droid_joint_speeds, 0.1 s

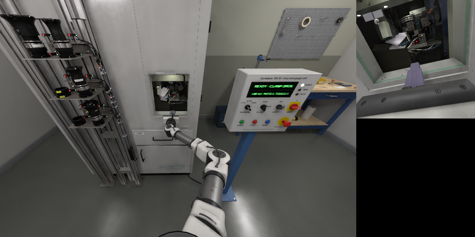R joints 33 76 -97 72 -23 -42 -73, 1061 52 129, 100 1 0, 1 -100 -2, 0. Torso joints 683. Base. Head 0 34. Camera 258 0 623, 82 0 -57, 0 -100 0

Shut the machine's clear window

[-0.06, 0.00, 0.02, -0.12, -0.01, 0.06, 0.03, 1.00, 0.000, 0.000, 0.000, 0.00, 0.00, 0.00]
